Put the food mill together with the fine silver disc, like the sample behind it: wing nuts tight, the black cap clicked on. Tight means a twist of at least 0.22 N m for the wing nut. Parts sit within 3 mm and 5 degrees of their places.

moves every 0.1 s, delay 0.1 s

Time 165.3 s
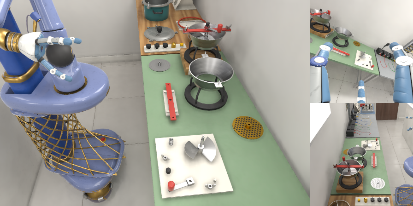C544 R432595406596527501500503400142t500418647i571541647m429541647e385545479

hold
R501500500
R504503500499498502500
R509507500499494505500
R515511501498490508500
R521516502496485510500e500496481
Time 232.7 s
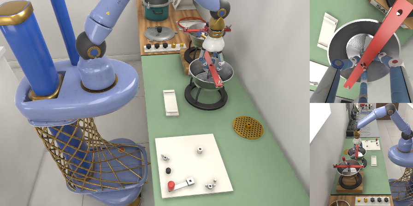C544 R561643456500600500600500505042t500488647i529522648m471526647e490539456

hold
hold
R501501499
R501501499500501500500
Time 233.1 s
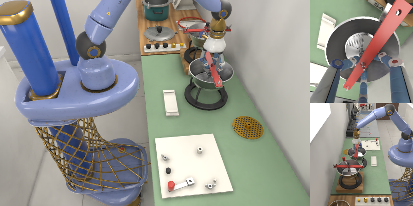C544 R562644456500600500600500502042t500487647i530522648m471526647e491539456

R501501499
R501502500
R501502501
R500501501
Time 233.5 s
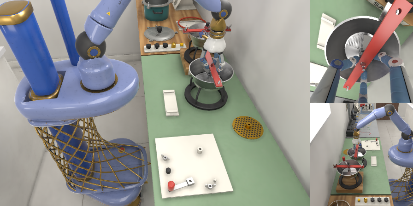C544 R562644456500600500600500502042t500487647i530521648m472525647e491540456

R500501501
R499502501501499500500
hold
R499501500
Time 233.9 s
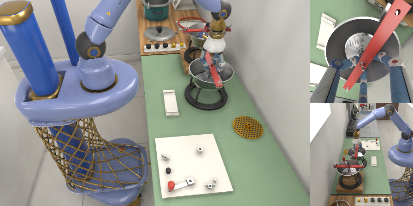C544 R561645456500600500600500502042t500487647i530521648m471525647e491540456

R499500499500499500500
hold
R500501498
R500502498501501500500
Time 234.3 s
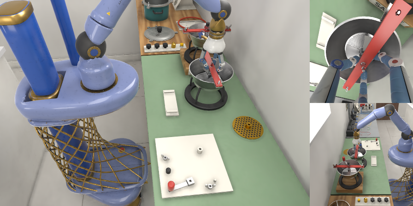C544 R561645456500600500600500504043t500487647i530522648m471525647e491540456

R501501498
hold
R501501500501501500500
R501502500
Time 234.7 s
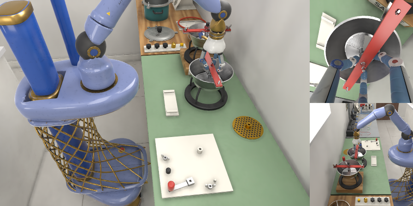C544 R561645456500600500600500503042t500487647i530521648m472525647e491540456

R500502500
hold
R500500502
R500501503
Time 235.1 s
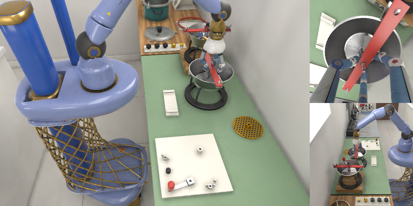C544 R562645456500600500600500502043t500487647i530521648m472525647e491540456

R500501503
hold
R500500501
R500501501
hold
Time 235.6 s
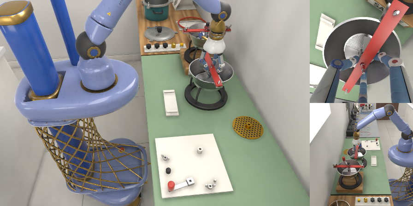C544 R562646456500600501600500502042t500487647i529521648m471525647e491540456

hold
R501500501t500510495i499495499m502495499
R503500501t500504498i499498500m500496500
R504500501t500499500i501500500m499500500
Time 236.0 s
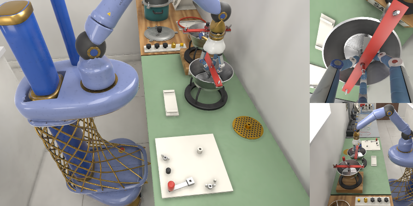C544 R562646456500600501600500502042t500486647i529521647m471524647e492541456

R505500501i501501500m499501500
R505499501t500500499i502502500m498502500
R504497501t500500499i503502500m497502500
R502488500t500500499i504502500m496502500
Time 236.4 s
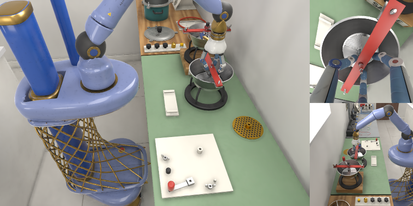C544 R563646457499600501600501502048t500481648i530522647m470525647e493541456

R501477500t500489498i508503500m491501500
R499467498t500479497i511504499m487502500
R496464493499498498500t500478498i508502499m490500499
R485469476500495490500t500488499i504500499m496499499
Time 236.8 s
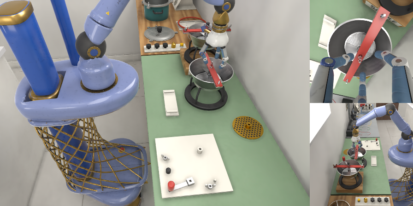C544 R563636456500600501600500502069t500466646i539525647m460527647e489538455

R474480459500492480500t500498501i499498500m501497500
R466493448497489473500i497497500m503497500
R465502446493488470500i496497500m503497500
R465509446489487474500i496497500m504497500
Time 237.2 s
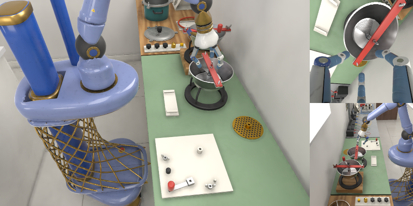C544 R553629439531595500594470516073t500460647i539523647m459524647e469525445

R466512447485487482500i496497500m504497500
R468514447484487495500m504497500
R469516446483488506500m504498500
R470520445484487511500
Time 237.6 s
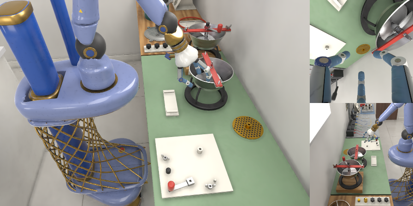C544 R539633418549587492581458541066t500460647i536520647m463521647e452520436

R470522445485486512500
R471523445487486513500
R472525447489486515500
R472528447489486514500
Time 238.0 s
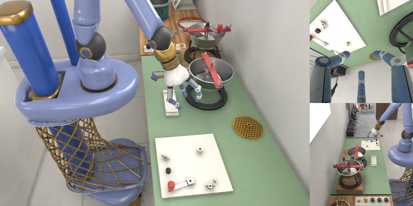C544 R526642396537591484575481564064t500460647i535520647m465520647e455521432

R472530448490486512500
R472534450498487517500
R475537453507488523500
R480541458511489523500
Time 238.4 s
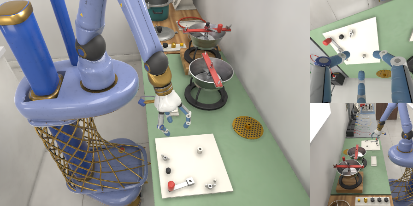C544 R513655376520597485561500579064t500460647i535520647m466520647e465525420

R484542468511491518500
R490536481507494511500
R496526492503497504500
R499513498
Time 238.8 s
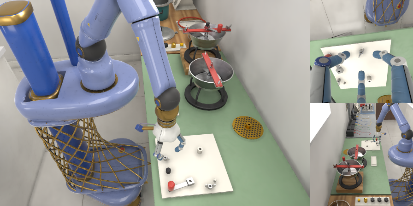C544 R507671365499600500551501586064t500460647i535520647m466520647e480538402

R499504500
hold
hold
R500500500
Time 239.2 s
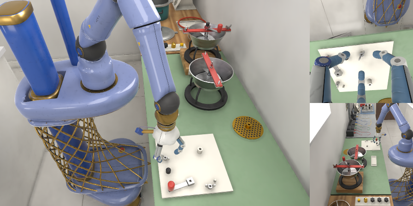C544 R506673365499600500551500586064t500460647i535520647m466520647e481540400

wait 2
R501507501500498500500t500506500i495497500m505497500
R501514502500496501500t500512500i490495500m510494500
R501518502500496501500t500513500i489494500m510494500
R501517501500498500500t500502500i495498500m504497500
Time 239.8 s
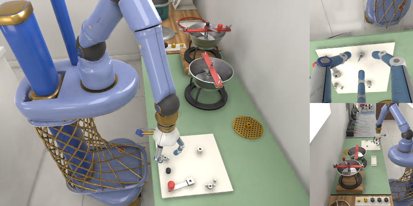C544 R507676365499600500549501587054t500466647i531518647m469518647e483542399

R500515500t500505498i494496498m506496498
R500513500t500503500i498499500m502499500
R500508500t500503499i497498499m503499499
R500503500t500506499i493496498m507496498
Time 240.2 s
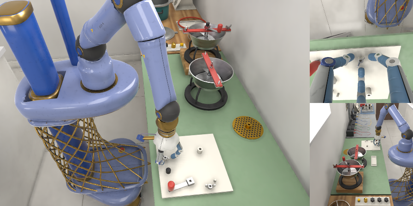C544 R507683366499600500547500588037t500473646i523513646m477513646e485547395

Rt500501500i499499500m501499500
Rt500502500i498499500m502499500
Rt500500501i501501502m499501502
Rt500503501i498499501m502499501
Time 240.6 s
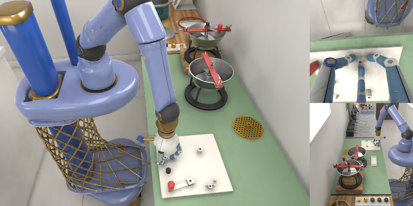C544 R507684366499600500547500588031t500477646i520512646m480512646e486547395

Rt500504501i497499501m503498501
Rt500505500i496498500m504497500
Rt500506500i496498500m504497500
Rt500506500i496497500m505497500
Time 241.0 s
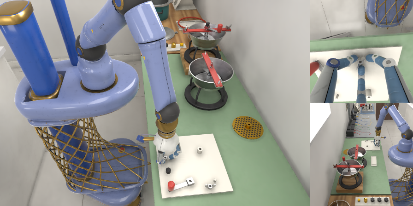C544 R507683366499600500547500588023t500481647i518510647m483510647e486547395

Rt500505500i496498500
Rt500506500i496498500m505497500
Rt500501500i496497500m503498500
Ri495497500m500500499
Ri495496499
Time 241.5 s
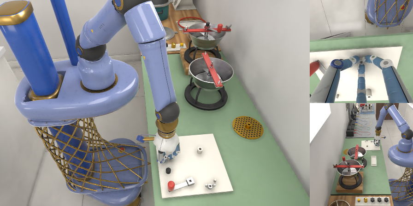C544 R507683366499600500547500588015t500486648i514509647m486508647e486547395

Ri497498499
Rt500507497i495497497m507495497
Rt500512495i490494494m513491494
R500500500t500515493i487491491m517489491
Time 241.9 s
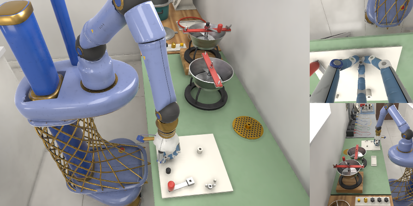C544 R507683366499600500547500588013t500485647i511507647m486508646e486547395

R500498500t500513494i489492493m513490493
R500491500t500512494
R501481501500499500500t500509496i493495496m509492495
R504470505500497500500t500510495m509491494
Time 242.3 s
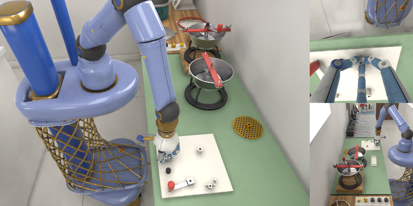C544 R507682366499600500547500588009t500487647i509506646m489508646e485546396

R508461510500495500500
R516454519501493500500i492495496
R524452527501491500500t500512494i490494494m511490493
R530456534501489501500t500513493i489493493m513489491
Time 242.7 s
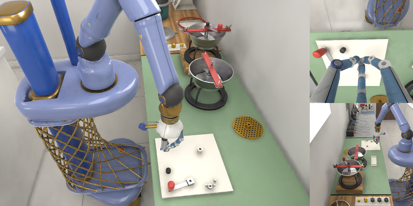C544 R511666370499600500541500591009t500487647i510506646m489508646e479537405

R533459538500488501500i488492493m513488491
R535464540500487501500t500513493i489493493
R537467542501486500500
R539470543501486500500
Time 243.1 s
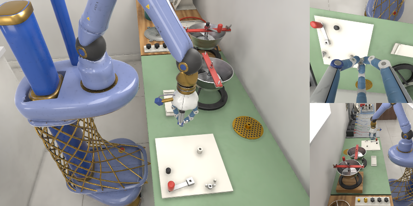C544 R524649384498600499525501597009t500487647i509506645m489508646e475530418

R539473543501486500500
R540475544501487500500
R540477545501487500500
R541480546501488500500i490493494m512487491
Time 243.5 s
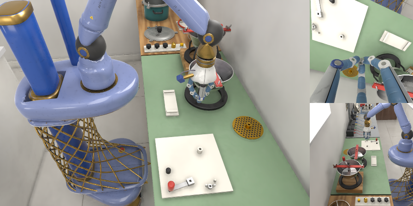C544 R541637402498600499506501600009t500487647i509506645m489508646e477529424

R541485546501489500500
R540491545500490500500
R537498541500492500500e526516515
R524508527501495500500
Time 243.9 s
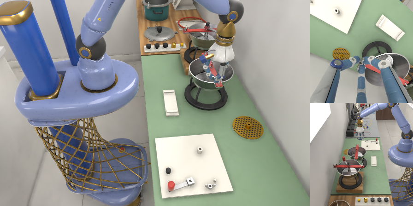C544 R559631421497600499489500599009t500487647i509506645m488507646e486534429

R512515514
R504511504500499499500
R501504501
Rt499514493i491494495m513487491
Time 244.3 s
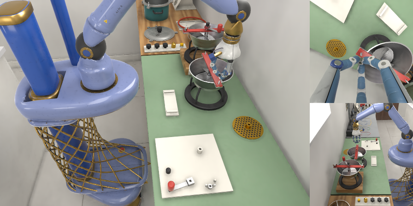C544 R566635428497600500484500599009t500487647i509506645m488507646e492538432

hold
hold
hold
hold
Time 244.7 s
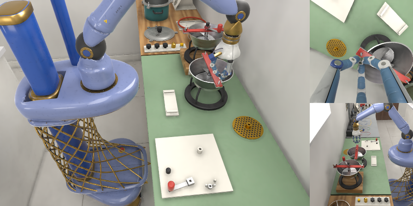C544 R566635428498600499484500599009t500487647i509506645m488507646e492538432

R499501499
R499503499501500499500
R498504499t499514493i492494496
R498505499
R498505498
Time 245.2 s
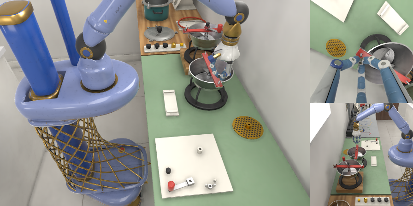C544 R565636428499600500484500599009t500487647i509506646m488507646e492538432

R498505498501500500500
R498505499501505500500
R499504500501512500500
R500503501500517500500
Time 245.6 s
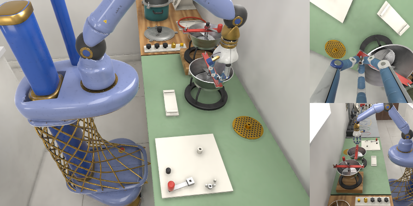C544 R564638428499600501486499599009t500487647i509506646m488507646e492538431

R500502501500519500500
R500502501500520500500
R500502501500520500500t499514493i493495496m512486491
R500502500500520500500
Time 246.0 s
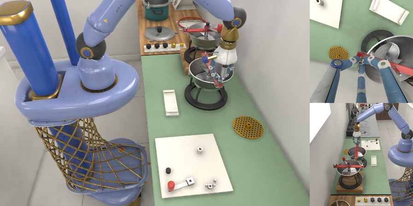C544 R564640428499600501513499599009t500487647i509506646m488507646e492538433

R500502500500519500500
R499503500500520500500
R500503501501520501500t499514493
R500503501501519501500t499514493i494494496
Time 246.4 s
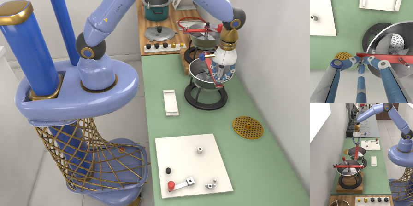C544 R564641428499600501541500591009t500487647i509506646m488507646e493538435

R500504501500519500500t499514493
R500503501500520500500t499514493
R500502501500520500500t499514492i494495496
R499501500500519500500t499514492
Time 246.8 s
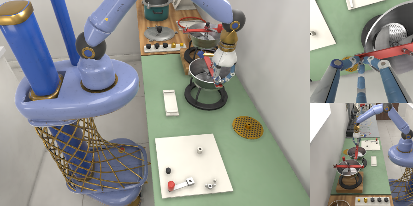C544 R564642428499600501566500575009t500487647i509505646m488507646e494539436

R499502501500519500500t499514492
R499502501501520501500t499514493i495495496
R499501501501520501500t499514493
R500501501500515500500t499514493i495495497m513485490
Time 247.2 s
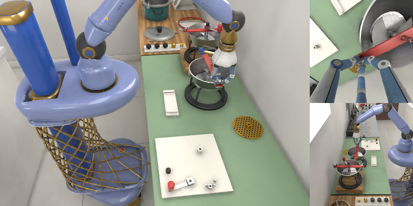C544 R565642428499600501584500554009t500487646i509506646m488507646e494539438

R499501501500507500500t499514493
R499501501t499514493
Rt499514493
Rt499514493
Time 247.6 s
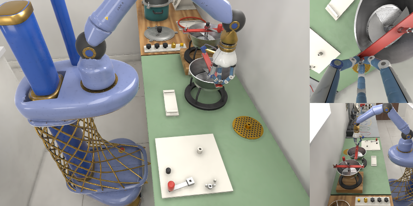C544 R565642428499600501591500541009t500487646i509506646m488507646e494540439

Rt499514493
Rt499514493
Rt499514493
Rt499514493
R500500500500500500500t499514493
Rt499514493
Rt499514493
Rt499514493
R500500500t499514493
Rt499514493
Rt499514493
Rt499514493
Rt499510496i496497498m510491494
Rt500503499i499499500m503497499
Rt500499500i501500500m499500500
Ri501501500m499500500
Rt500498499i502501499m498500499
Rt500498500i502501500m498501500
Rt500494500i507504500m494503500
Rt500489500i512506501m488506500
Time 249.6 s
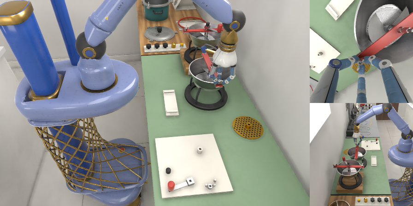C544 R565642428499600501591500541015t500484647i511507646m486509646e494540439

Rt500485500i515508501m484508500
Rt500485500i515508500m487507500
hold
hold
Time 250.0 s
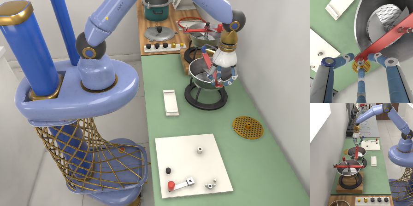C544 R565642428499600501591500541045t500469647i525515647m472516647e494540439

hold
hold
R501499500
R505499502
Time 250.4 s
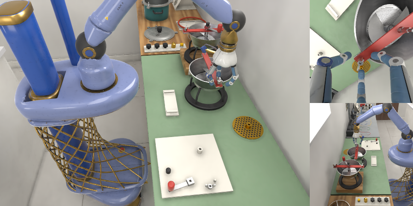C544 R565642428499600501591500541055t500464647i531518646m469518647e494540439

R508498503
R509498503
R507498503
R504499511500502500500
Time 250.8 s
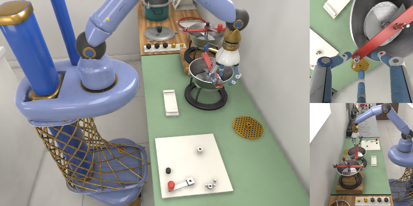C544 R568642429499600501591501541055t500464647i531518646m469518647e496541440

R503500518500504500500
R510500518500504499500
R518500512500504500500
R522500501500504500500
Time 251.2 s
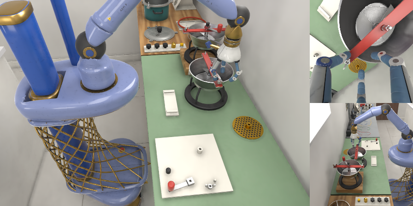C544 R571642435499600501593500537057t500462647i531518646m469518647e497543442

R520500490500504500500t500504499
R512500480500505499500
R502500476500505499500t500505499
R490500478500504499500t500504499
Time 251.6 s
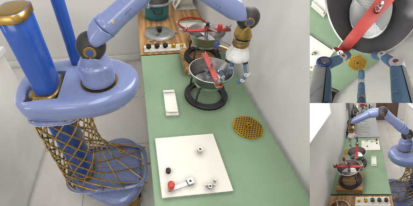C544 R578642431499600501595501530055t500465647i531518646m469518647e503548441

R481501484500504500500
R477501497500504500500t500497500
R480501509500504500500t500494501
R488500519500504501500t500492502
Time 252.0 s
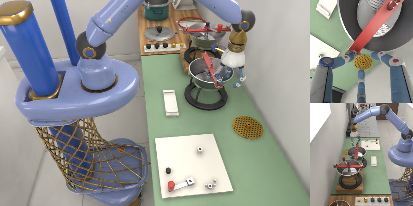C544 R571642426500600500597500524050t500472644i531518646m469518647e499544439

R499501525501504501500t500491502
R512501519501505500500t500495501
R520501509500505500500t500499501
R521500495500504500500t500502500
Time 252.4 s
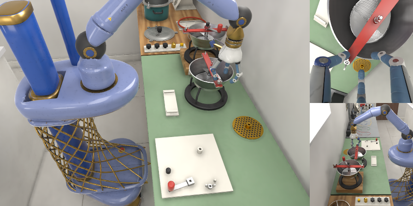C544 R573642434500600501598500518059t500459647i531518646m469518647e498544443

R518500485500504500500t500505500
R507500478500505499500t500506499
R496500476500504499500t500507499
R485500480500504500500
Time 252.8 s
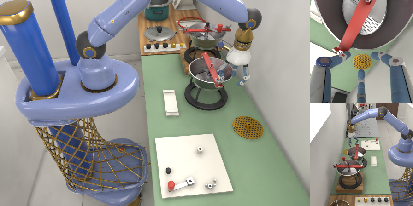C544 R578642429499600501599501511056t500463647i531518646m469518647e503549441

R479501488500504500500t500502500
R478501501500504500500
R482501513500504500500t500495501
R493500521500504500500t500493501
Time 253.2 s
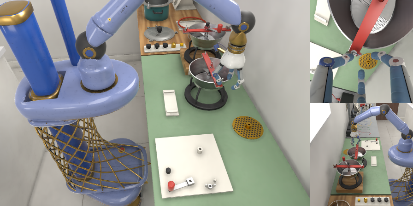C544 R571642425500600501600500504051t500471645i531518646m469518647e499544440

R504500524500504501500t500493501
R515500516500504501500t500497501
R521500505500504500500
R520500492501505500500t500502500
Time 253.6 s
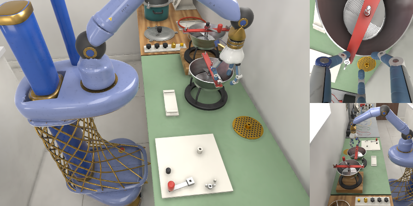C544 R574642432499600500600501499058t500460647i531518646m469518647e499545443

R514501482501505500500t500504499
R503501477500504499500t500505499
R492500477500504499500t500506499
R481500484500504500500t500505499
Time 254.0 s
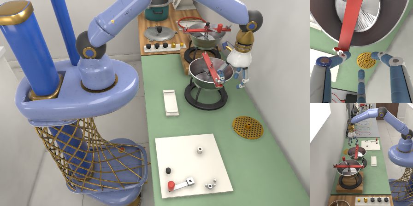C544 R578642426499600501600501492056t500463647i531518646m469518647e504549441

R477500493500504500500
R478501506500504500500
R485501517500504500500t500495501
R497501522500504501500t500493502
